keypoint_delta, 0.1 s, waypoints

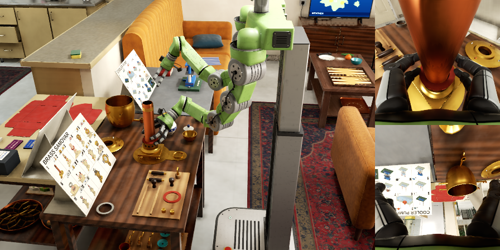R -186 862 2101, -51 85 10, -19 0 -98, 126, tips 18 -100 128, 18 101 130, -18 101 130, -18 -101 130. L -212 1003 1674, -71 46 -53, -60 0 80, 57, tips 18 37 147, 18 -36 147, -18 -44 147, -18 44 147. Base. Camera 1111, -1 49 87, 100 2 0

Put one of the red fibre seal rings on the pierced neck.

R500500499t500499499i500502499m500502499r500498499 L500499501484502521517502478t500515500i500485500m500531494r500469494 B500500500
